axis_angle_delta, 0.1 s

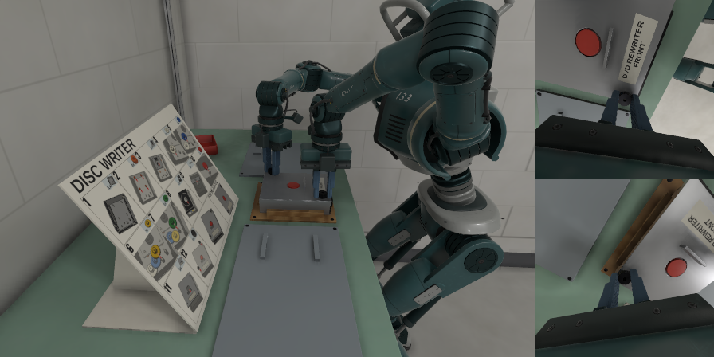R 452 75 57, 0 0 -100, -76 65 1, 21. L 318 203 57, 0 0 -100, -100 -6 0, 21. Base. Camera 385 914 448, 8 -89 -45, -100 -9 -1

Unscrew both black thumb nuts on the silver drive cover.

right position: 0.0 0.0 0.0; rotation: 0.00 0.00 1.00 2.2; gripper: 1.1
left position: 0.0 0.0 0.0; rotation: 0.04 0.01 1.00 2.4; gripper: 1.1
